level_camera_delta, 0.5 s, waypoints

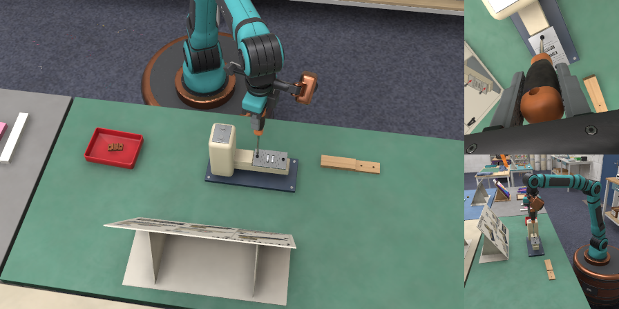R 47 1042 797, 0 100 -1, 38 1 92, 33. Camera 1295, -2 83 55, 100 2 0

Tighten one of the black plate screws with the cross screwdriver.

R500500499501364500469
